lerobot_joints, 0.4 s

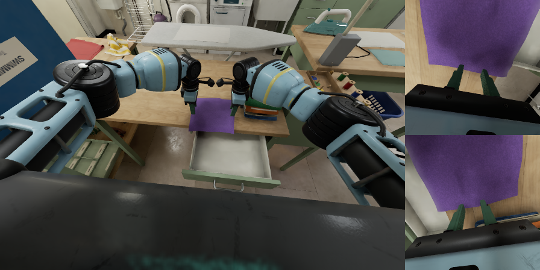R joints 100 8 -83 47 78 -83 -51, 636 -94 841, 0 4 -100, 100 0 0, 36. L joints 109 8 -107 49 100 -73 -50, 633 96 840, 0 -4 -100, -100 0 0, 40. Torso joints 431. Base. Head 6 57. Camera 170 7 1327, 54 5 -84, 10 -100 0
{"right_j1.pos": 99.8, "right_j2.pos": 8.3, "right_j3.pos": -83.0, "right_j4.pos": 47.5, "right_j5.pos": 78.0, "right_j6.pos": -82.9, "right_j7.pos": -51.2, "right_grip.pos": 33, "left_j1.pos": 109.4, "left_j2.pos": 8.4, "left_j3.pos": -107.0, "left_j4.pos": 49.2, "left_j5.pos": 100.0, "left_j6.pos": -72.5, "left_j7.pos": -50.0, "left_grip.pos": 37, "t1.pos": 431.0, "forward.pos": 0.0, "left.pos": 0.0, "turn_left.pos": 0.0, "pan.pos": 5.7, "tilt.pos": 57.3}

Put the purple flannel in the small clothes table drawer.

{"right_j1.pos": 99.0, "right_j2.pos": 6.4, "right_j3.pos": -83.3, "right_j4.pos": 44.6, "right_j5.pos": 77.2, "right_j6.pos": -82.0, "right_j7.pos": -51.9, "right_grip.pos": 36, "left_j1.pos": 108.1, "left_j2.pos": 6.6, "left_j3.pos": -107.0, "left_j4.pos": 47.2, "left_j5.pos": 99.3, "left_j6.pos": -71.9, "left_j7.pos": -50.0, "left_grip.pos": 37, "t1.pos": 431.0, "forward.pos": 0.0, "left.pos": 0.0, "turn_left.pos": 0.0, "pan.pos": 5.7, "tilt.pos": 57.3}
